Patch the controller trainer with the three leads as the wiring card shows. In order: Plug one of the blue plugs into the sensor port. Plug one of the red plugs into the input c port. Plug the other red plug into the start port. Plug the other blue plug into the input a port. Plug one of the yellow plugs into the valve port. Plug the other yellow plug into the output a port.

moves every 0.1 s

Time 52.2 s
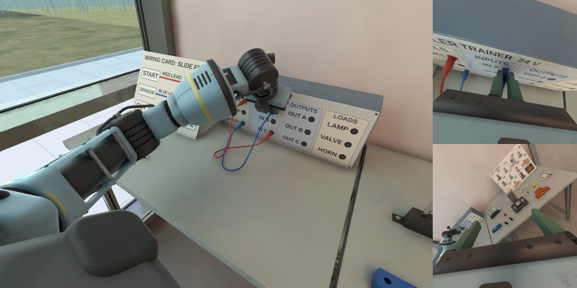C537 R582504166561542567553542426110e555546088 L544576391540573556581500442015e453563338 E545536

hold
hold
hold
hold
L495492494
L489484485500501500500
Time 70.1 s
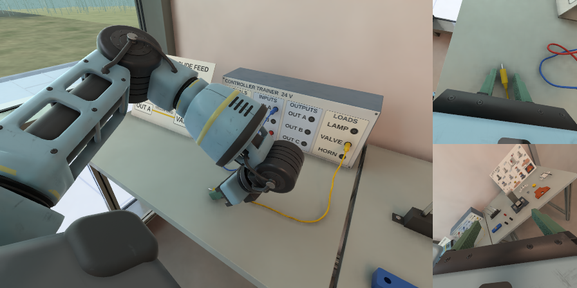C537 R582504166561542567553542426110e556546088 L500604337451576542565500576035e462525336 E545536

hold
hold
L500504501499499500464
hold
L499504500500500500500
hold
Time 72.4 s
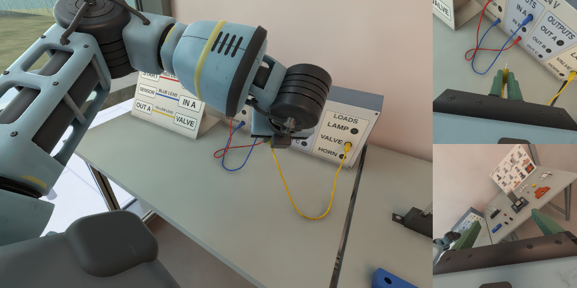C537 R582504166561542567553542426110e556546088 L534573352508577564599501486011e456514334 E545536

L545501519500527499500
L542502520500524499500e507508502
L537502519500520499500e509507501
L531502518500516499500e509508501
L525502517499512499500
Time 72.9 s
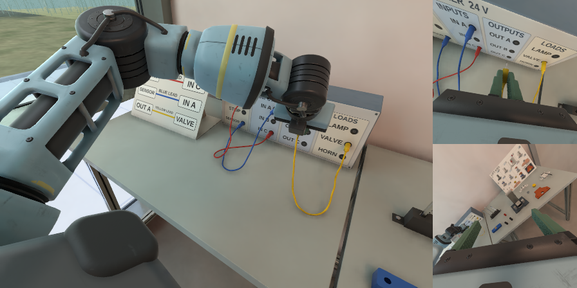C537 R582504166561542567553542426110e556546088 L554574361532576556586501450011e460518334 E545536

L518502515499507499500
L512503512500503500500
L507501509
L503500505
L501501502500500499500
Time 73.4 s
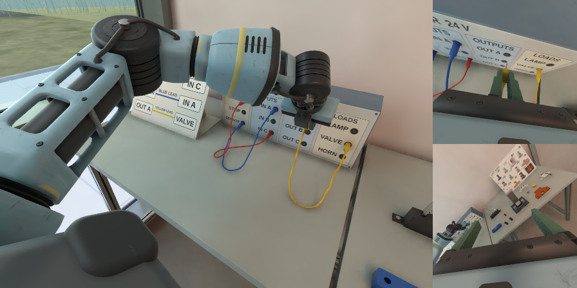C537 R582504166561542567553542426110e556546088 L561574368537576553581501442011e464521334 E545536

hold
hold
hold
L502501505
L504502510
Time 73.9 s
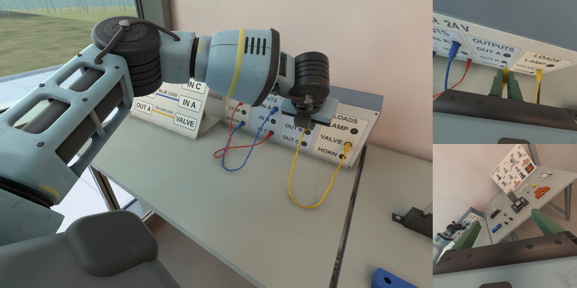C537 R582504166561542567553542426110e556546088 L562575369538576553581500442011e465522335 E545536

L504502509
L504501507
L504500505
L504500504
L503500505
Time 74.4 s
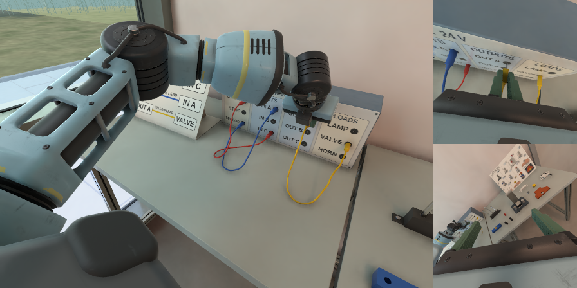C537 R582504166561542567553542426110e556546088 L564575373538576553581500441011e467523334 E545536

L503500504
L503499504501500499500
L502498503
hold
hold
L503499505
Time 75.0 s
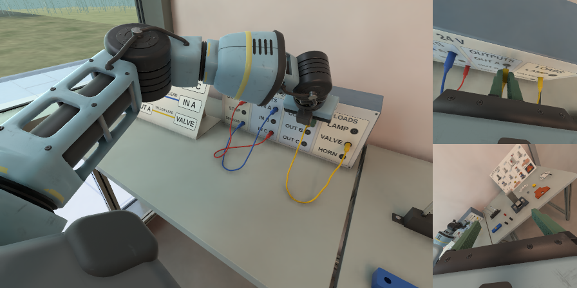C537 R582504166561542567553542426110e556546088 L565576374538577552581500441011e468524334 E545536

L505499507
L505499507
L506499508
L506500509
L505500508
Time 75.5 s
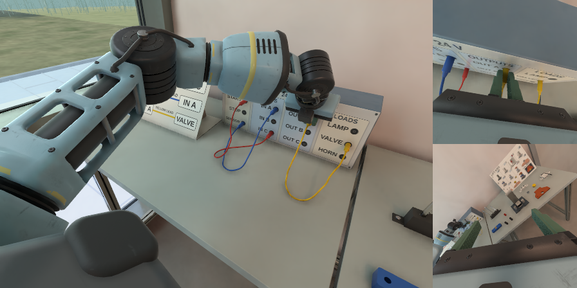C537 R582504166561542567553542426110e556546089 L566576376537577552581500442011e470525334 E545536

L504500506
hold
L502500504
L501500502
L500500500
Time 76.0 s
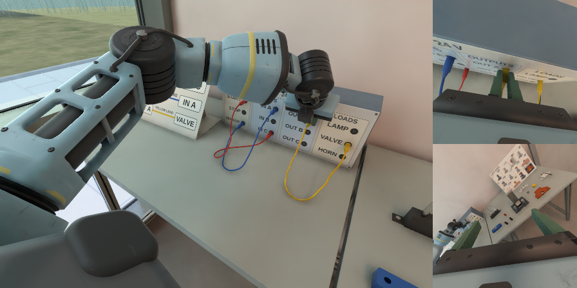C537 R582504166561542567553542426110e556546088 L566575376538577552581500442011e470524334 E545536

L499500499
hold
hold
L499499499500500500517
hold
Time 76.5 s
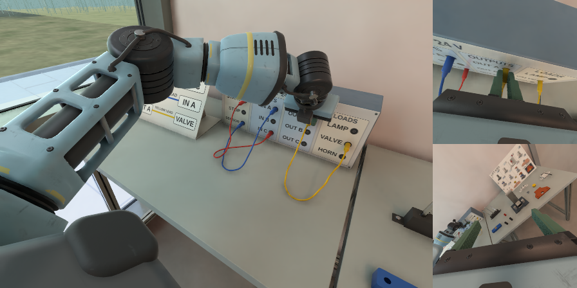C537 R582504166561542567553542426110e556546088 L566576376538576553581500441017e469524334 E545536

hold
hold
hold
hold
L496493493500500500527e495491499
L490484485
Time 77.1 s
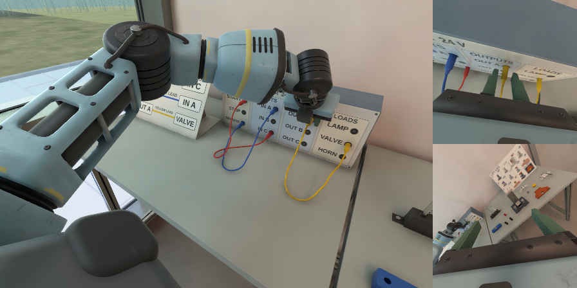C537 R582504166561542567553542426110e556546088 L564573373538576553581500441035e468523334 E545536

L483479477
L476480471
L469479470501500500500
L462480471e462485500
L458482473e460493501
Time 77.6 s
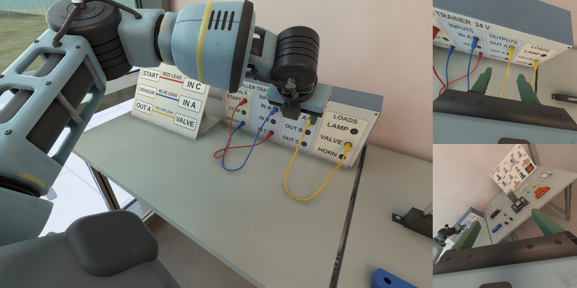C537 R582504166561542567553542426110e556546088 L548562358539575554581500441055e452515334 E545536

L458483476500500500500e460504503
L460485480e464512504
L463486483501500500500e468511502
L469489485e473510501
L473490487e479510500
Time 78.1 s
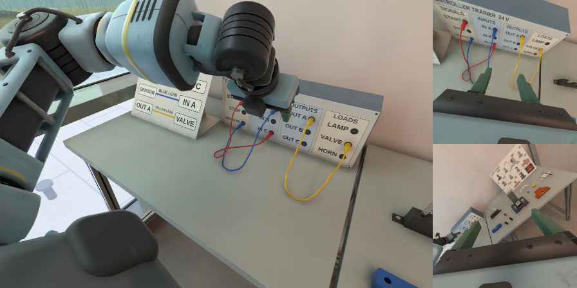C537 R582504166561542567553542426110e556546088 L529554347540574554581500441055e433519336 E545536

L478493491
L484494493
L489496495
L493498497
L497499499e499506502
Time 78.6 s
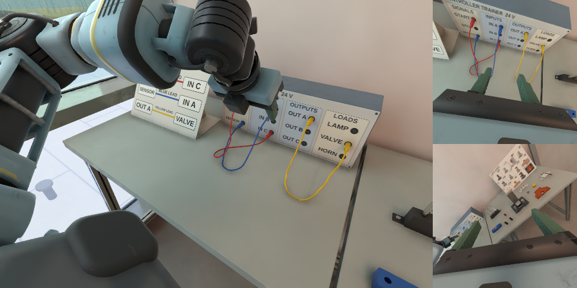C537 R582503166561542567553542426110e556546088 L522551344539574554581500441055e426521335 E545536

Le503508503
hold
hold
hold
hold
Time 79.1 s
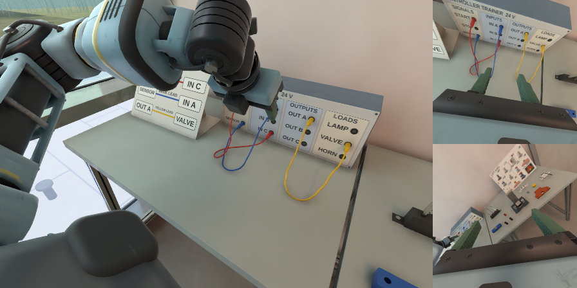C537 R582504166561542567553542426110e556546088 L522552344539574554581500441055e426523336 E545536

hold
hold
hold
hold
hold
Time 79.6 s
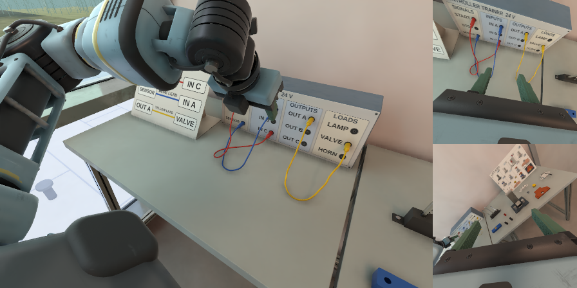C537 R582504166561542567553542426110e556546088 L522552344539574554581500441055e426523336 E545536

done
